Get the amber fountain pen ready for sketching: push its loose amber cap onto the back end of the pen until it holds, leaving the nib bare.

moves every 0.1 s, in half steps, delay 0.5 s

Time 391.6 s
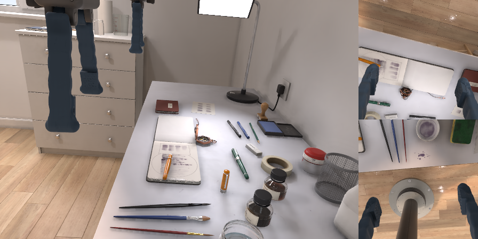C523 R469533333500600500508500400124e428471260 L473528442500600500492500600124e408484490

hold
R506504505501500498500 L501504498500498500500
R515510510501498496460 L505508497500494500500
R535520523502496488460 L511518493500486500500
R555532540502496481460 L518528491500476500460
R576544556504494475460 L523540488500466500460
R591554563505492471500 L528550484500460500460
R600556570506492467500 L528556481500456500460
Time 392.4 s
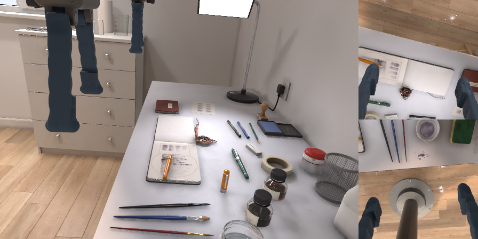C523 R469533333500600500508500400124e428471260 L473528442500600500492500600124e408484490

R606556573506492464500 L529558480500454500460
R608556577506492464500 L529558483500454497460
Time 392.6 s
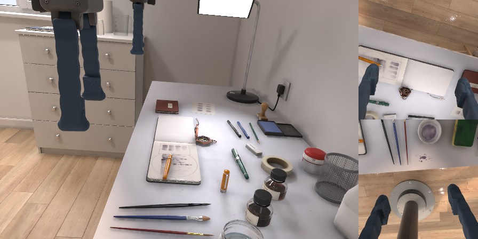C523 R472535334503600500509500400085e429472261 L474529441500600500488500599124e409484490

R608556580507490462500 L531558484500454497470
R606556578507490462500 L532558482500454497500
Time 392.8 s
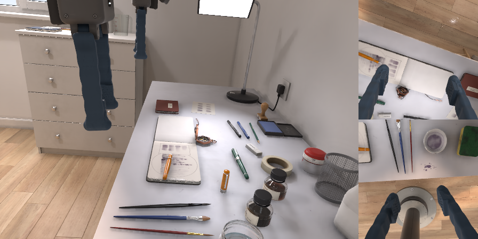C523 R477538338509600501510500400050e431475264 L475532440500600500480500598085e410485488

R608556577507490462500 L534558481500454500500
R606556575506492464500 L533560478500454500500e521530468
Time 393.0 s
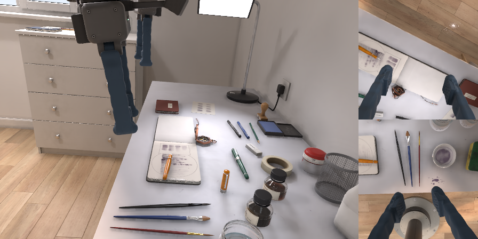C523 R488544346519598504513501401045e435483272 L478538438499600500464500593077e412488485

R603560573506492464500 L532558480501454498500
R591564566505492468500 L532558480500452497500
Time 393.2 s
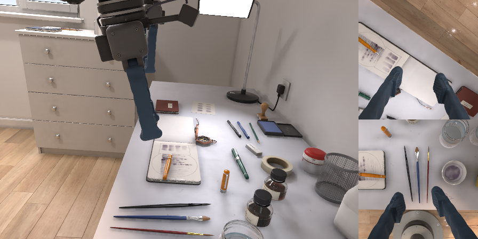C523 R495548351526596505515501401045e436485275 L480541437499600500454500589044e413489484

R575570550506494474500 L532558480500452497500
R555572534504496483500 L532558480500454497500
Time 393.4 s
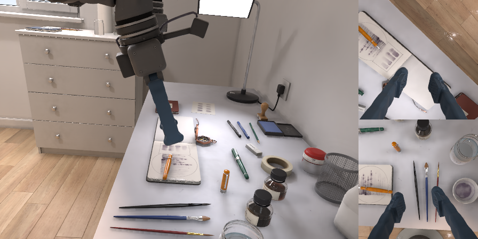C523 R504552357536593508518501402045e437491281 L483546436500600500443500582036e415491482

R536570522502498488500 L532558480501454498500
R521558512501498493500 L532556480501454498500
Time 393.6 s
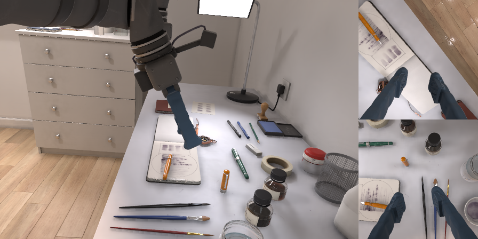C523 R515558365546588511521501402045e438498291 L487553433499600500429499571036e418494478

R512544504 L531556481500454500500
R504528501 L529552483498456499500
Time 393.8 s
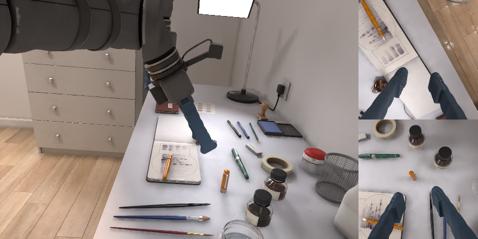C523 R523564371553584513523500403045e438503297 L489558432500600500420500560036e419496475

R503514500501500498500 L527546483500460497500
L523536488500468497500
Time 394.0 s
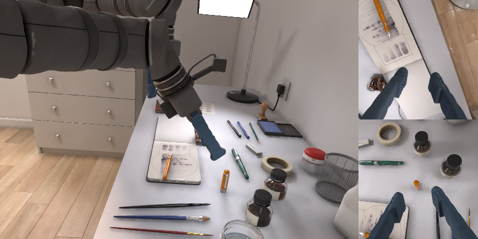C523 R527570374557581514524500403045e437507301 L492563430500600500413500548036e421498472

L515528491501478498500
L509516495501486498500
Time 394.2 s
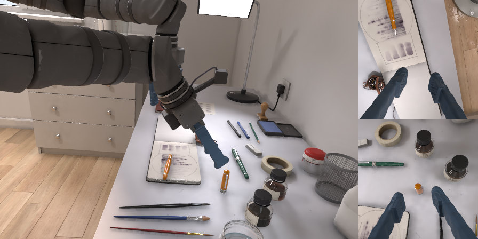C523 R529575375558580515525500403045e437509303 L495568428499600500407499536036e423500468

L504508498
hold
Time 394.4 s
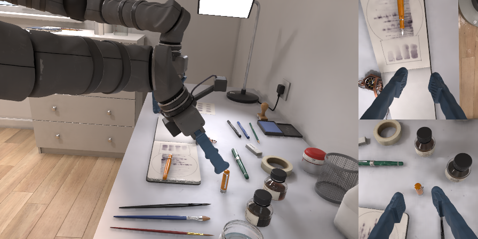C523 R529577375558580515525500403045e437510304 L497571427499600500403499526036e424501466

hold
hold
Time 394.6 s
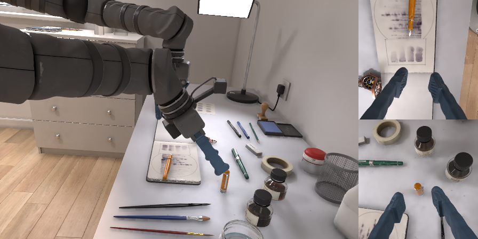C523 R529578375558580515525500403045e436510304 L499575426500600500401500516036e425502463

R504508501
R509518502
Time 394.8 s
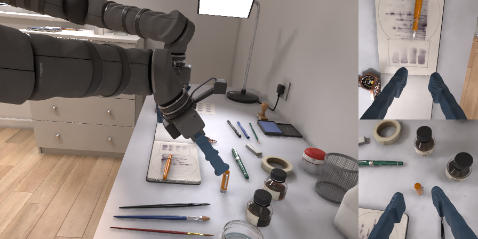C523 R529578375558580515525500403045e436510304 L500577426500600500401500511036e425503461

R516532505
R523540506
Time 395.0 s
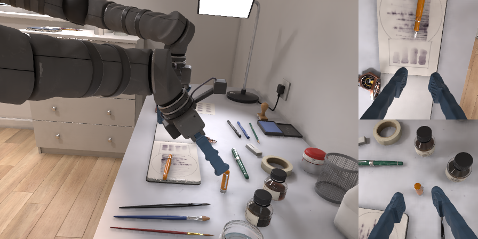C523 R529578375558580515525500403045e436510304 L500577425500600501400500509036e425503461

R529546508
R531546507
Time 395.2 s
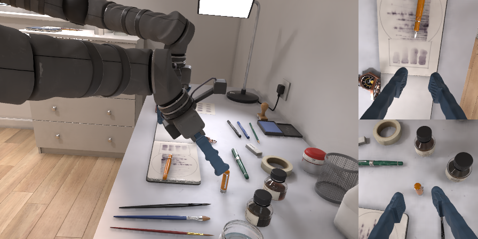C523 R529578375558580515525500403045e436510304 L500577425500600501400500509036e425503461

R525538504
R517526504
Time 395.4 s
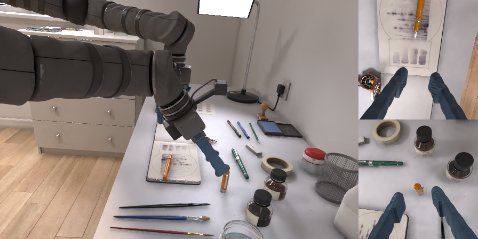C523 R530579375558580515525500403045e436511305 L500577425500600501400500510036e425503461

R510514500
R504506501
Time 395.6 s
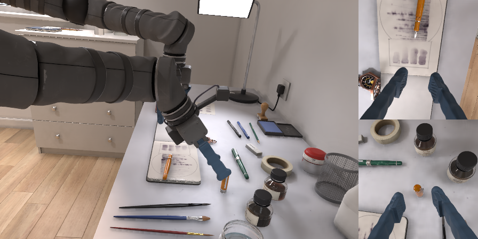C523 R532582375558580515525500403045e436512308 L500577425500600501400500510036e425503461

hold
R500500500500500500462
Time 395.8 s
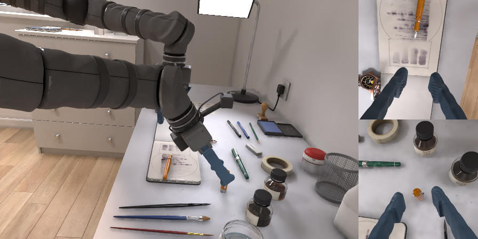C523 R534586376558580515525500403045e435514313 L500577425500600501400500510036e425503461

hold
hold
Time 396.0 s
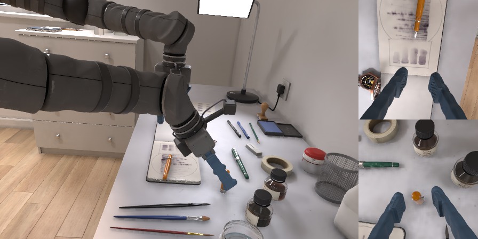C523 R536589376558580515525500403045e434515318 L500577425500600501400500510036e425503461

hold
hold
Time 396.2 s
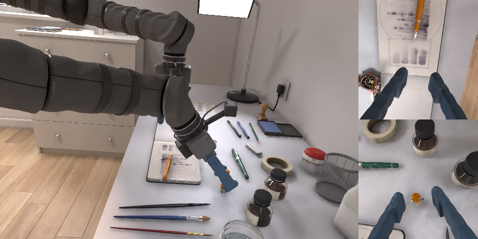C523 R537590376558580515525500403045e434515319 L500577425500600501400500510036e425503461

hold
hold
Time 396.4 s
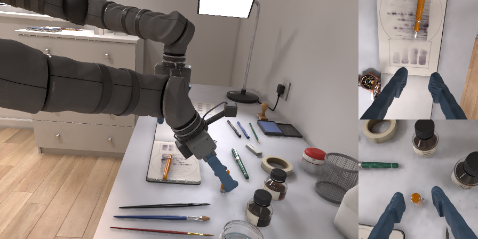C523 R537590376558580515525500403045e434515319 L500577425500600500400500510036e425503461

hold
hold
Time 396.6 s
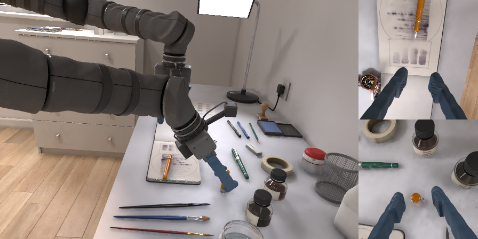C523 R537590376558580515525500403041e434515319 L500577425500600500400500510036e425503461

hold
R500492500
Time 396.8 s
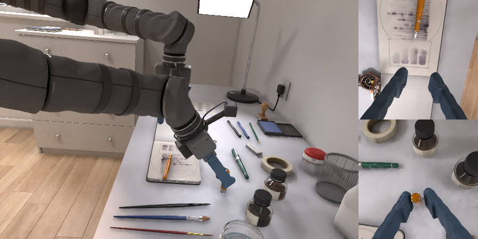C523 R537590376558580515525500403017e434515319 L500577425500600500400500510036e425503461

R500480500504500501500 L500500497
R498458496509500502500 L501500486
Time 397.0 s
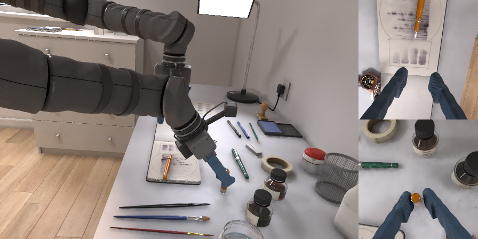C523 R537590376558580515525500403017e434515319 L500577425500600500400500510036e425503461

R495440491515500507500e516474436 L501500470
R488424483522500510500e516470410 L502502443
